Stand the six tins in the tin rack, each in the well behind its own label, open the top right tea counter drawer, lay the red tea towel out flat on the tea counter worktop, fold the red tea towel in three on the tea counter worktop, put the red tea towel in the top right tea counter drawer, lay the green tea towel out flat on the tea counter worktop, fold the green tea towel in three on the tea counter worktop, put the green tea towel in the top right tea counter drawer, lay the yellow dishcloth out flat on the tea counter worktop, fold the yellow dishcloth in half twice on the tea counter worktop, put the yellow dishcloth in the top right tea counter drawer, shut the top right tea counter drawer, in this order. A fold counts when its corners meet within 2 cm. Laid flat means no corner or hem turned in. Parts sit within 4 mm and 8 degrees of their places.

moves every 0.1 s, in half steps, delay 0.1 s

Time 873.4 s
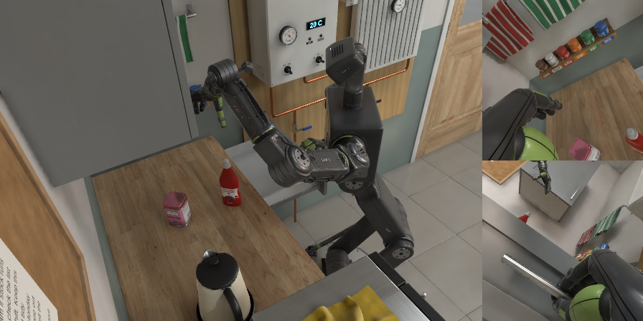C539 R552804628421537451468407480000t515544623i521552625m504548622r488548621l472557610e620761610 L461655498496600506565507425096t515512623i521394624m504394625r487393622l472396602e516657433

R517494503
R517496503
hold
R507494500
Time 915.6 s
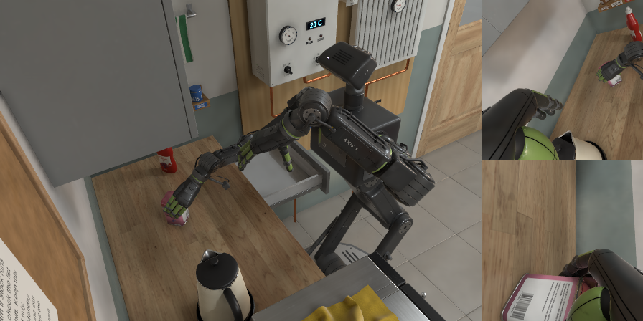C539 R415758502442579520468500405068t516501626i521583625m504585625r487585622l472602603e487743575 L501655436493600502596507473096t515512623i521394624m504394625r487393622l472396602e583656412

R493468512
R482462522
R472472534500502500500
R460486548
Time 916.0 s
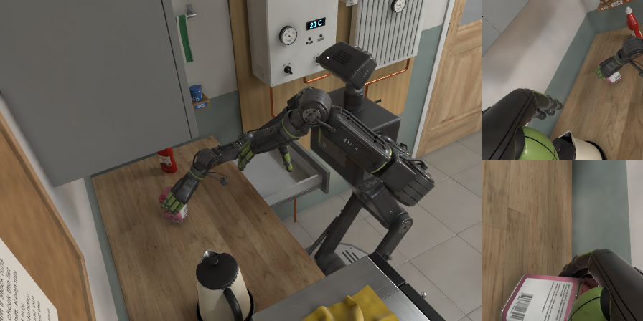C539 R412753505442579520467500406068t517501626i521583625m504584625r487585622l472602604e485740577 L501655436493600502596507473096t515512623i521394624m504394625r487393622l472396602e583656412

R452488557499504502500
R449492563
R448494564500502500500
R450494561500502500500
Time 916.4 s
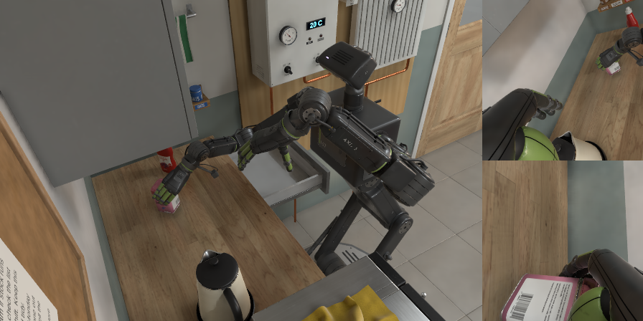C539 R401752517442579521465500406068t517501626i521583625m504584625r487585622l472602604e483737583 L501655436493600502596507473096t515512623i521394624m504394625r487393622l472396602e583656412

R454496554499504502500
R456500552
R457504551500504500500t497528499i499484498r500494500
R457508553
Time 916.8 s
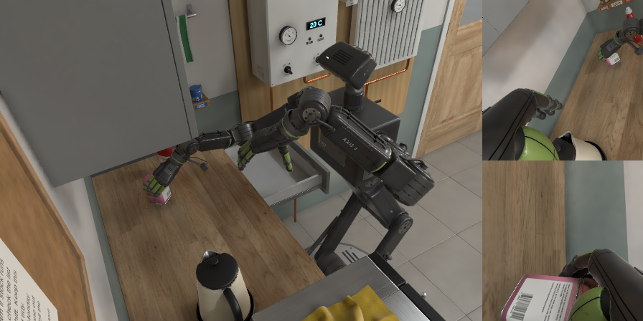C539 R391753529443579523463500407068t517501626i521582625m504584625r487585622l472602604e481734586 L501655436493600502596507473096t515512623i521394624m504394625r487393622l472396602e583656412

R459510550500502500500
R468508539
R486500519501502503500
R500496504
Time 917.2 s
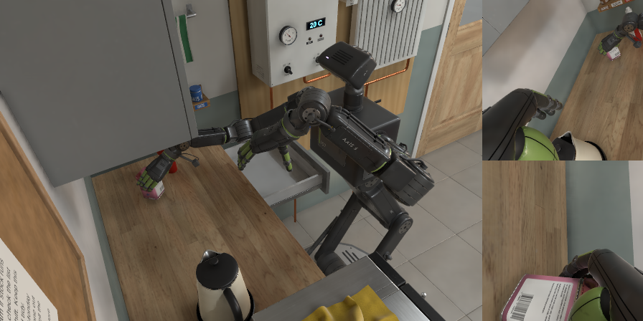C539 R382755538444579524461500408068t516501626i521582625m504584625r487585622l472602604e480731587 L501655436493600502596507473096t515512623i521394624m504394625r487393622l472396602e583656412

hold
hold
hold
hold
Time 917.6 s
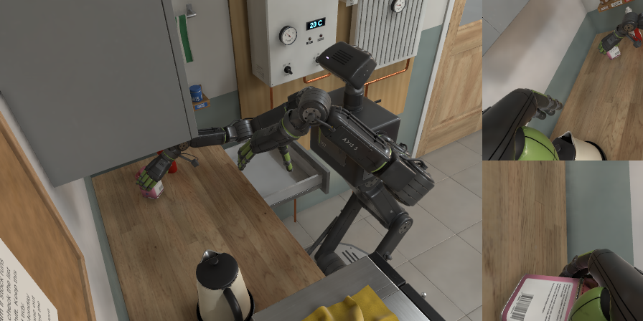C539 R382755538443579524461500408068t516501626i521582625m504584625r487585622l472602604e480731587 L501655436493600502596507473096t515512623i521394624m504394625r487393622l472396602e583656412

R504496498
hold
R506496499500500500500
hold
hold
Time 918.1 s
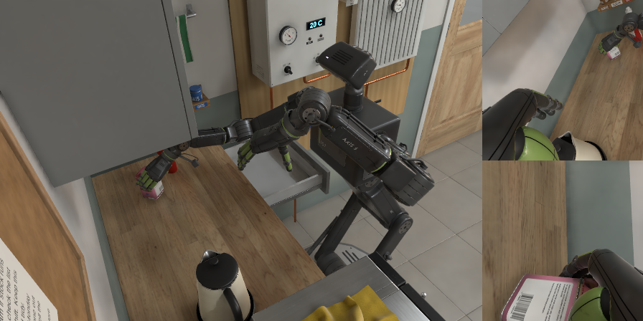C539 R383755538443579524461500408068t516501626i521582625m504584625r487585622l472602604e480732587 L501655436493600502596507473096t515512623i521394624m504394625r487393622l472396602e583656412

R502496501
R502500501
R503504499
R504508500
R504508500
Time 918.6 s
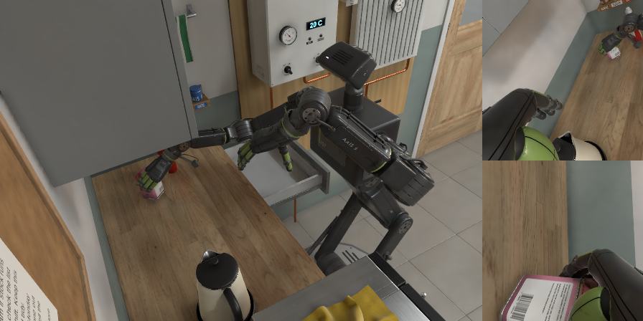C539 R383757538443579524461500408068t516501626i521582625m504584625r487585622l472602604e480732587 L501655436493600502596507473096t515512623i521394624m504394625r487393622l472396602e583656412

R502508501
R502508501
R504508500
R502496501
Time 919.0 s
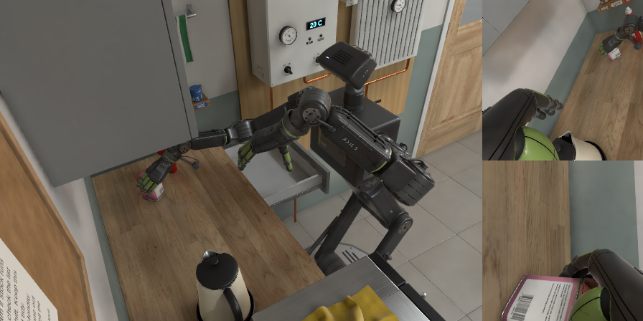C539 R383758538443578524461499408068t515501625i520582625m504584625r487585622l472602604e481733587 L501655436493600502596507473096t515512623i521394624m504394625r487393622l472396602e583656412

R502494501
hold
hold
hold
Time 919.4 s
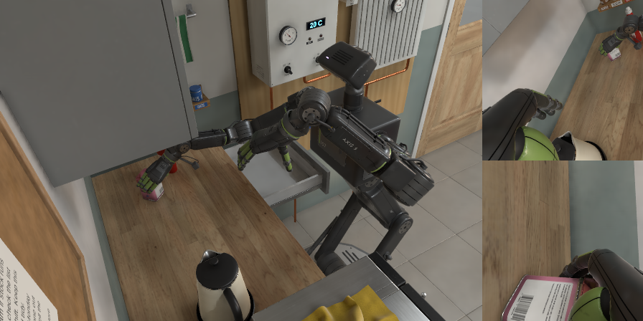C539 R382758538443579524461500408068t515501625i521582625m504584625r487585622l472602604e481732587 L501655436494600502596507473096t515512623i521394624m504394625r487393622l472396602e583656412

hold
R503498502t499522500i500488499m501495499r501495500
Rt499508501i500495500m500498500r500498500
Rt500499500i500501500m500501500r500501500l500501500
R503498499t500498500i500502500m500502500r500502500
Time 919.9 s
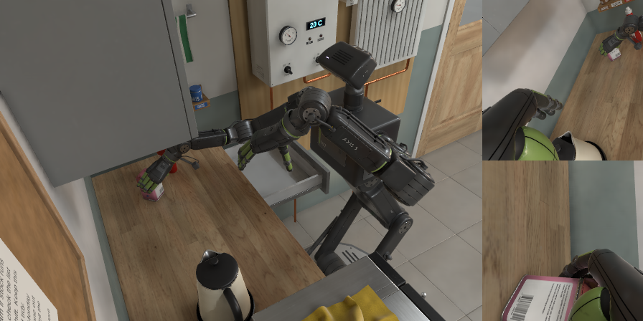C539 R383758538443579524461500408071t515498625i521583625m504585625r487585622l472603603e481733587 L501655436493600502596507473096t515512623i521394624m504394625r487393622l472396602e583656412

Ri500502500m500502500r500502500l500499501
Rl500497501
Rt500497500i500505500m500506500r500506500l500499500
Rt500492498i500519500m500520500r500519500l500503498
Rt500490497r500518500l500503499
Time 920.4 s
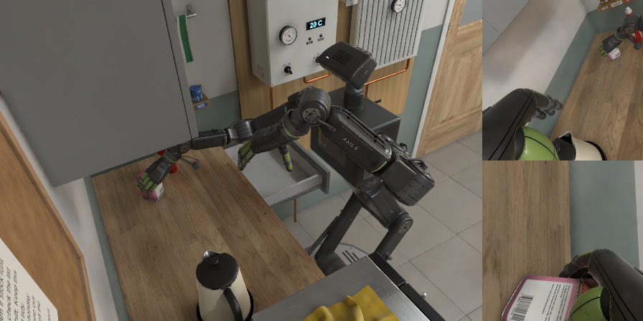C539 R383758538443579524461500408086t515493625i521593626m504595626r487595623l472601604e481733587 L501655436493600502596507473096t515512623i521394624m504394625r487393622l472396602e583656412

Rr500512499
Rt500497500i500504499l500501499
hold
Rt500501501l500502499
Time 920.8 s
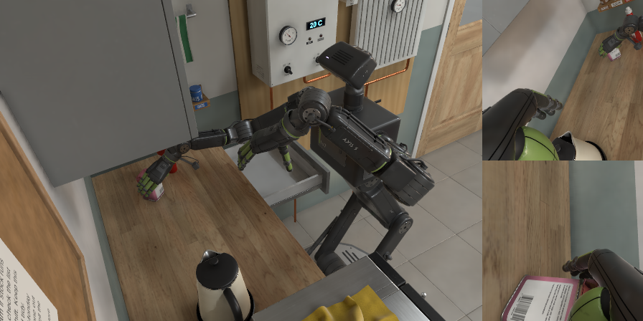C539 R383758538443579524461500408096t515486622i521605624m504606625r487607622l472601604e481733587 L501655436493600502596507473096t515512623i521394624m504394625r487393622l472396602e583656412

hold
hold
hold
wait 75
R528470489
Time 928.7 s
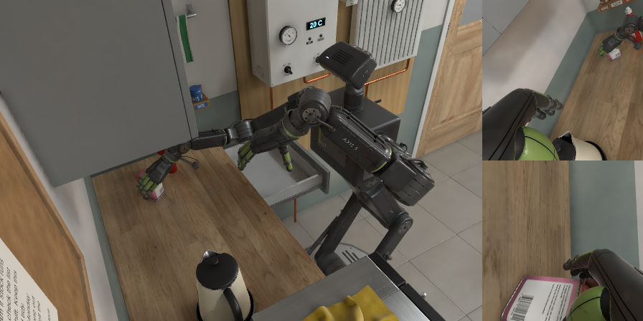C539 R383758538443579524461500408096t515488623i521606624m504606625r487607622l472604602e481733587 L501655436493600502596507473096t515512623i521394624m504394625r487393622l472396602e583656412

R552442478
R556428478
R549426486500500500500t500501501i500499501m500499500r501499500l500499501
R539424498503500507500
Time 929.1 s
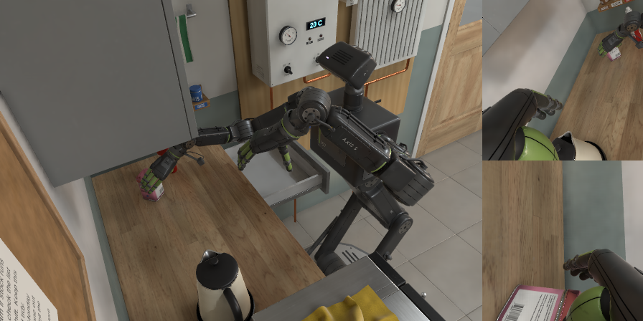C539 R392747534443579524461500408096t515488623i521606624m504606625r487607622l472604602e481732590 L501655436493600502596507473096t515512623i521394624m504394625r487393622l472396602e583656412

R530424509506502513500t500503501i500497501m500497500r500497500l500498501
R523422517508502517500
R520418522509502520500t500504501i500498500m500496500r500496500l500498501
R519414526511504521500t500509502i500498500m500499500
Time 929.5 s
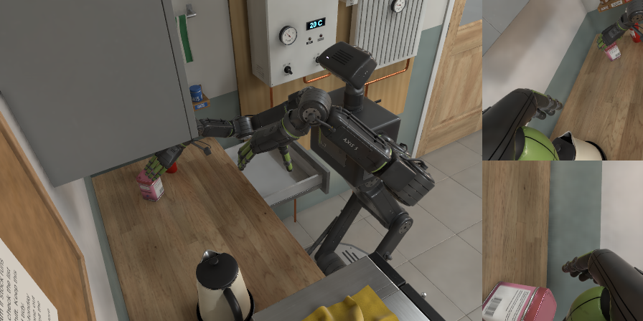C539 R397730536435571528460500408096t515491624i521601626m504603625r487604622l472602603e480729594 L501655436493600502596507473096t515512623i521394624m504394625r487393622l472396602e583656412

R517414529511504521500t500504500m500496500r500496500
R511414531510502522500t500501500i500502499
R508418533510502522500t500500499m500495500r500497500
R502420534510504522500t500501500m500497500r500498500
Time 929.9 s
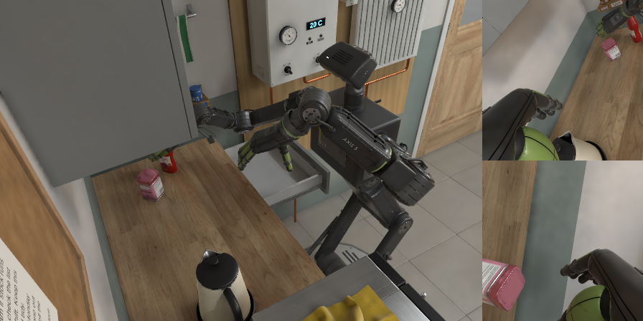C539 R399712542425557534459500409087t515495625i520595627m504599625r487599622l472601604e479724598 L501655436493600502596507473096t515512623i521394624m504394625r487393622l472396602e583656412

R499424535511504521500m500496500r500496500l500496502
R496428533511502521500t500502499l500495503
R490432534511502521500t500503500i500506498m500499500l500504498
R487438539509504520500t500514501i501500500m500496500r500498500l500502499
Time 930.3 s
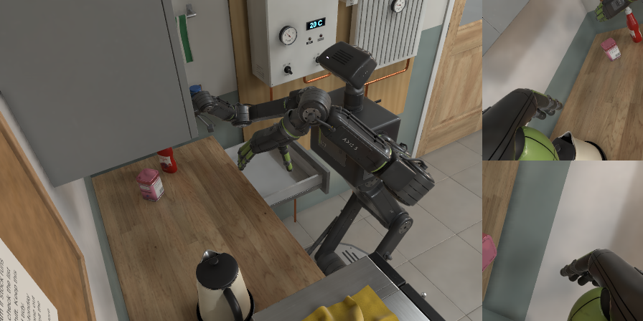C539 R398695549418542539457500410082t515498624i520595627m504595625r488595622l472598606e478718602 L501655436493600502596507473096t515512623i521394624m504394625r487393622l472396602e583656412

R484438544509504520500t500505500i501498498m500495500r500495500l500496502
R481440549509502520500i500497498l501491504
R479442556509502520500t500500499i500496498m500496500r500495500l501491504
R477446559510502518500i500504499m500499500
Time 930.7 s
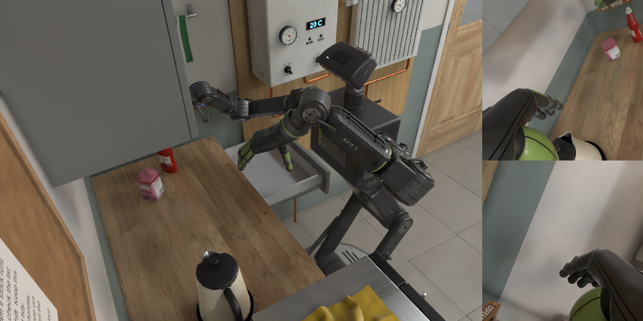C539 R394682559414527544455500411072t515505625i521592626m504590625r488591621l472594607e479714606 L501655436493600502596507473096t515512623i521394624m504394625r487393622l472396602e583656412

R472446563510502518500t500512500i500499501m500495500r500497500l500496501
R469448568509502520500t500502500i500496500m500496500r500497500l500497501
R467452571509504520500t500502500i500489500m500495500r500495500l500497500
R466454573511504521500t500506500i500499500m500498500r500497500
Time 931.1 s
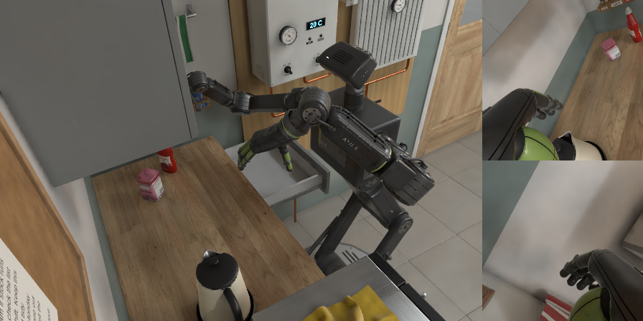C539 R387671573412512547453500412061t515511624i521589626m504585625r488586621l473587610e480710612 L501655436493600502596507473096t515512623i521394624m504394625r487393622l472396602e583656412

R467458569510502518500t500501500i500498500m500498500r500498500l499500499
R480474544505500510500t500506500i500497500m500498500l499501499
Rt501515498i500489499m500495499l499502498
R503496499501500503500t500499500i500501500m500499500l499503498
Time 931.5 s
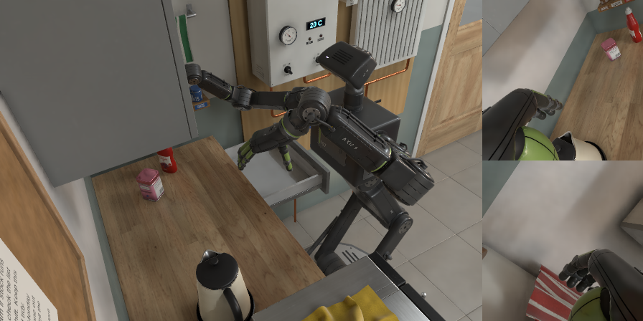C539 R381664585412501548452500412053t515516624i521584626m504582625r488584622l473582611e482708616 L501655436493600502596507473096t515512623i521394624m504394625r487393622l472396602e583656412

Rt500492500i500501500m500501500
R504498498
hold
Rm500501500
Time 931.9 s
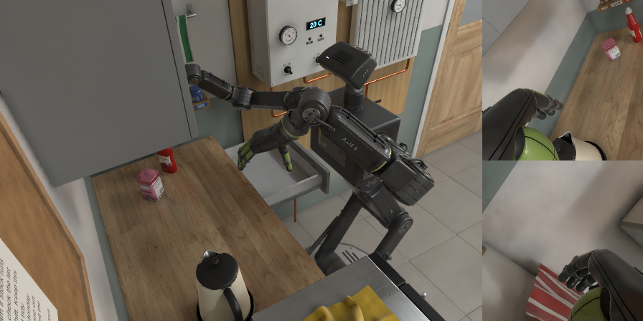C539 R381664585412500548452500412056t515512624i521583626m504582625r488584622l473585609e482708616 L501655436493600502596507473096t515512623i521394624m504394625r487393622l472396602e583656412

R494496506500498500500t500504500i500499500m500499500r500495500l500496500
R478494517501494498500t500514499i500494500m500497500
R464492524500492500500t500505500i500495500m500495500r500495500l500494500
R460492527500490500500t500503500i500495499m500495500r500495500l500495500
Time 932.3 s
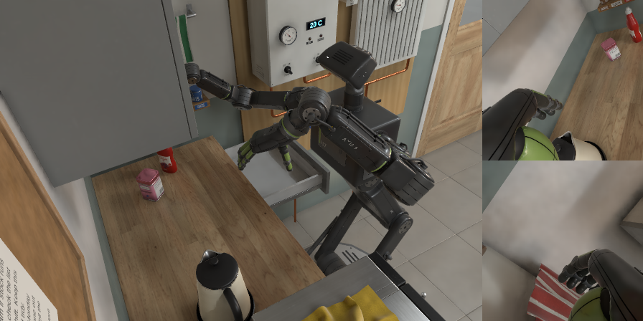C539 R377663587411500546454500411046t515520624i521579626m504581625r488579622l473581609e481706615 L501655436493600502596507473096t515512623i521394624m504394625r487393622l472396602e583656412

R461494525500492500500t500500501i500495499m500495500r500495500l500495500
R462494523i500496500m500495500
R460496520502496501500t500499500i500499500m500499500r500497500l500498500
R458496518t500508499i500496500m500498500
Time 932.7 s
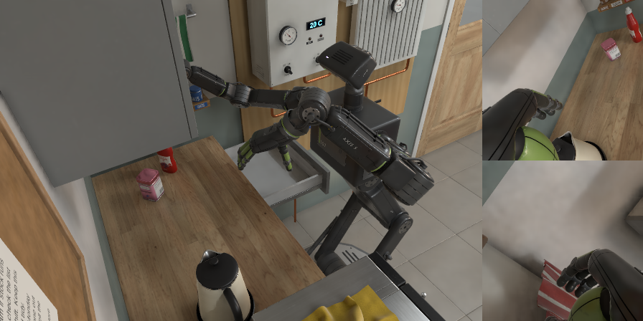C539 R368663593409501542458500409039t515520625i521574625m504574625r488574622l473576609e479702612 L501655436493600502596507473096t515512623i521394624m504394625r487393622l472396602e583656412

R470496514499498502500t500501500i500500501m500501500l500499500
R489498507t501511498i500495499m500497499r500496500l500496500
Rt500498500i500499500m500498500r499500500l500499500
Rr500501500
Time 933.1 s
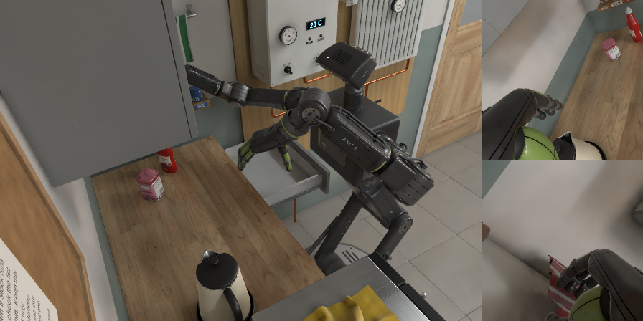C539 R361663595409500540460500409030t516527624i521570625m504573625r488571622l472573609e477699609 L501655436493600502596507473096t515512623i521394624m504394625r487393622l472396602e583656412

Ri500502501
Ri500501500l500501500
hold
hold
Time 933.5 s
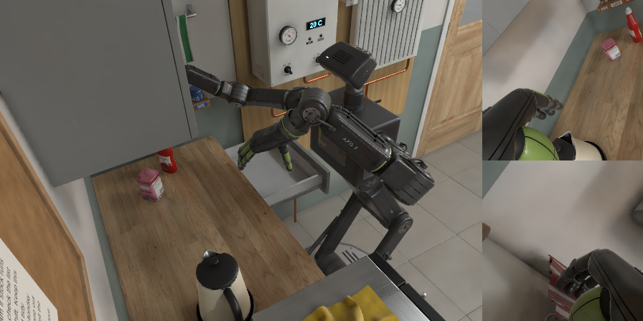C539 R362663595409500540460500409035t515522624i521572625m504572625r488573622l473574609e478699609 L501655436493600502596507473096t515512623i521394624m504394625r487393622l472396602e583656412

hold
hold
hold
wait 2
Rt500504500i500495500m500496500r500495500l500495500
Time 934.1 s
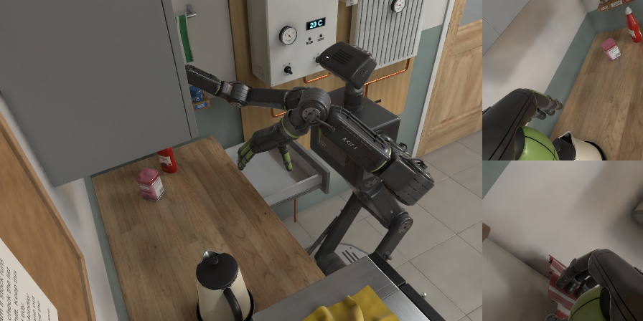C539 R362663595409500540460500409035t515522624i521572625m504572625r488573622l473574609e478699609 L501655436493600502596507473096t515512623i521394624m504394625r487393622l472396602e583656412

hold
Rt500504500i500495500m500496500r500495500l500495500
Rt500503500i500495500m500496500r500495500l500495500
Rt500503500i500495500m500496500r500495500l500495500
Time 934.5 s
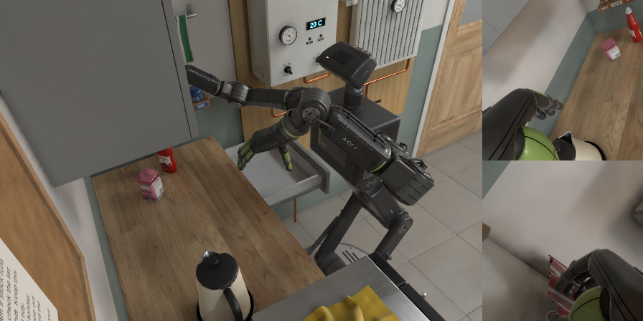C539 R362663595409500540460500409025t515527624i521566625m504567625r488566622l472568609e478699609 L501655436493600502596507473096t515512623i521394624m504394625r487393622l472396602e583656412

Rt500503500i500495500m500496500r500495500l500495500
Rt500504500i500495500m500496500r500495500l500495500
Rt500504500i500495500m500495500r500495500l500495500
Rt500504500i500495500m500495500r500495500l500495500
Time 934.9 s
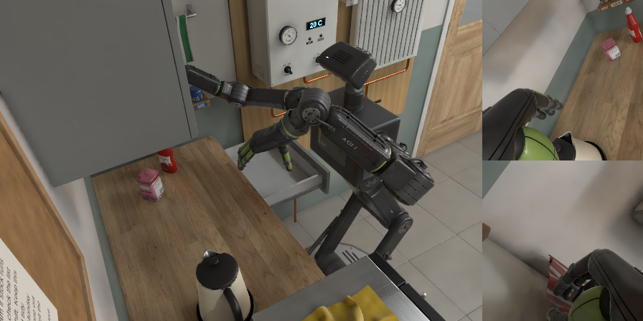C539 R362663595409500540460500409015t515531624i521559625m504561625r488560622l472561609e478699609 L501655436493600502596507473096t515512623i521394624m504394625r487393622l472396602e583656412

Rt500504500i500495500m500495500r500495500l500495500
Rt499504500i500495500m500495500r500495500l500495500
Rt499504500i500494500m500495500r500495500l500495500
Rt500504500i500494499m500495500r500495500l500495500
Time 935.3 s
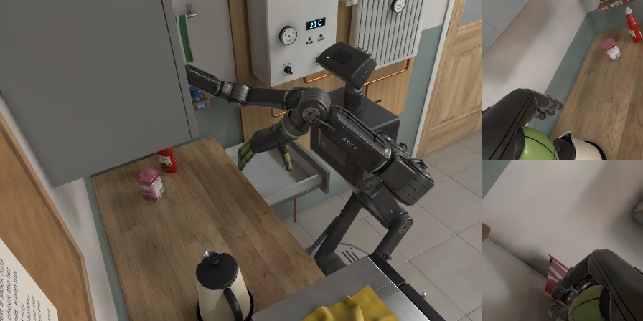C539 R362663595409500540460500409004t515536624i521553626m504555625r488553622l472555609e478699609 L501655436493600502596507473096t515512623i521394624m504394625r487393622l472396602e583656412

Rt500505500i500494498m500495500r500495500l500495500
Rt500505500m500495500r500495500l500496500
Rt500506500i500496499m500495500
Rt501506499i500497499m500499499
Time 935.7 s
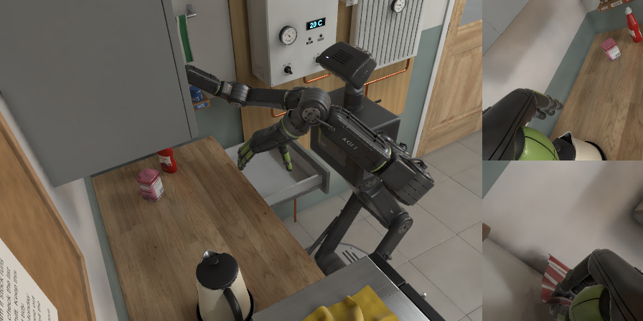C539 R362663595409500540460500409000t514537625i522551626m504550626r488547622l472550609e478699609 L501655436493600502596507473096t515512623i521394624m504394625r487393622l472396602e583656412

Rt503522492i498489496m501494497
Rt505536482i497481491m501489494
Rt506543475i497475488m501487493
hold
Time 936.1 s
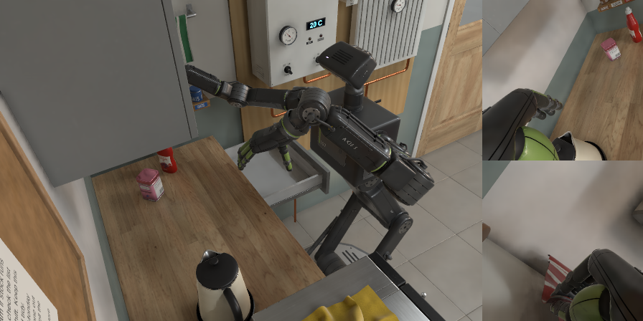C539 R362663595409500540460500409000t514543624i522550626m503549625r488547622l472549609e478699609 L501655436493600502596507473096t515512623i521394624m504394625r487393622l472396602e583656412

hold
Rm502487493
hold
hold
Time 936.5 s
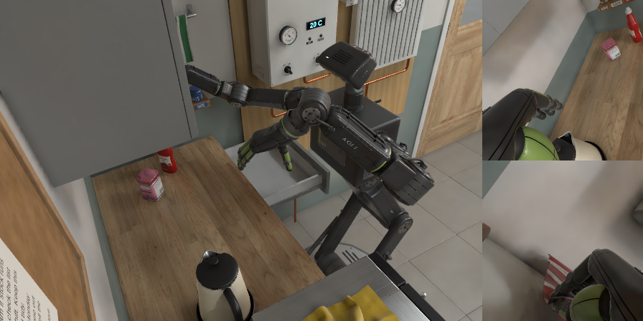C539 R362663595409500541459500409000t513543624i522550625m503549625r488547622l472549609e478699609 L501655436493600502596507473096t515512623i521394624m504394625r487393622l472396602e583656412

hold
hold
hold
hold
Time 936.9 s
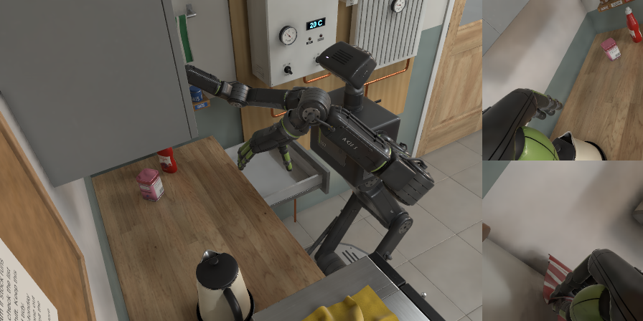C539 R362663595409500540460500409000t513543624i522550625m503549625r488547622l472549609e478699609 L501655436493600502596507473096t515512623i521394624m504394625r487393622l472396602e583656412

hold
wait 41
R516488470499500497500 L499504502506496501500r500501500
R529478443 L494508506510492504500t500499500i500501500l500501500
R535472430498500496500 L494510506511490505500m500501500
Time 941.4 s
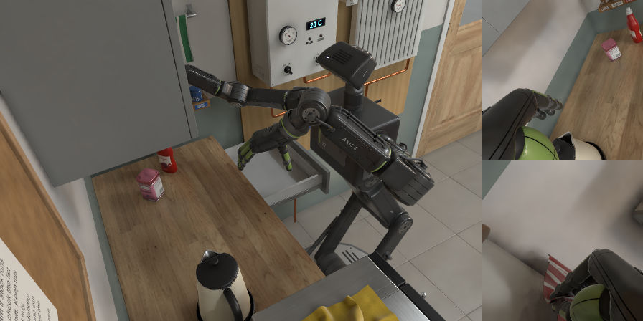C539 R363662591409501540460500408000t513543624i522550626m503549625r488547622l472549609e477700608 L500655437493600505597508475096t515512623i521394624m504394625r487394622l472396602e583657412

R533472431499498494500 L495510504512490503500t500498501i500501501m500502500r500501500
R534468434499496494500 L494510506512492503500t500500501m500501500l500502501
R535464440498496496500 L493510507512492503500m500501500r500501500
R537460441498496496500 L493510507511490505500
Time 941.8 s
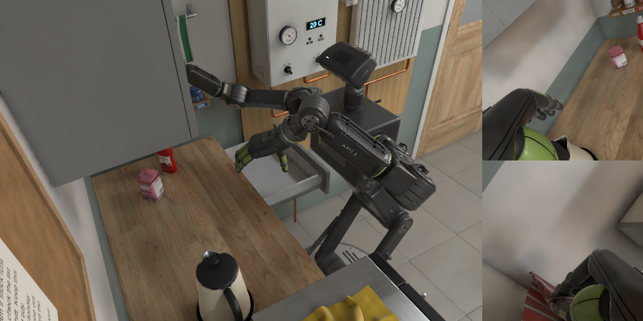C539 R370656577408505539461500408000t513543624i522550625m503549625r488547622l472549609e475698603 L498658439490599513598512483096t515511623i521397625m504395625r488395622l472398603e584660410

R536458442499496494500 L493508507511490505500t500499500i500499500m500501500r500501500l501501501
R539456442499494494500 L493510507512492503500
R540456443499494494500 L494510506512492503500t500498501r500501500l500499500
R539460444497496493500 L493510507512490503500t500499500m500501500
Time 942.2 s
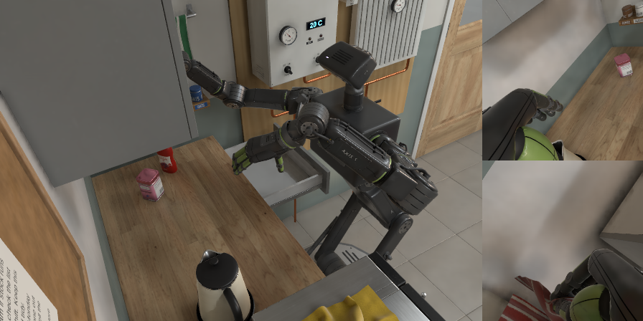C539 R377648564407509535464501407000t513543624i522550625m503549625r488547622l472549609e473692597 L496660441486597521598516491096t515510624i521397625m504396625r488396622l473399604e585662409

R539462442496496495500 L493510507511490505500i500501500m500502500r500501500
R540466440498494496500 L493510507511490505500
R540472440499494494500 L493510507512490503500i500501500r500501500l500501500
R542476437499492494500 L492510509512492503500
